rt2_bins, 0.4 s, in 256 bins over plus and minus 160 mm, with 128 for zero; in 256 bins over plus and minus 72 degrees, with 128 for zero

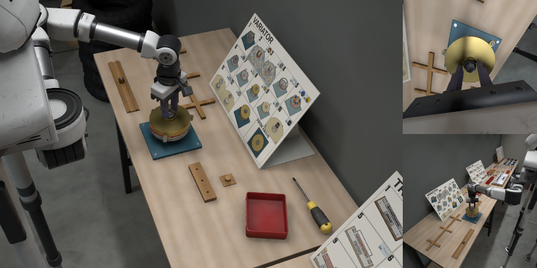R 572 213 957, 0 0 -100, -85 -53 0, 32. Base. Camera 248 -831 1982, 26 64 -72, 93 -36 3

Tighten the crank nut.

0 128 128 128 128 128 128 255 128 128 128
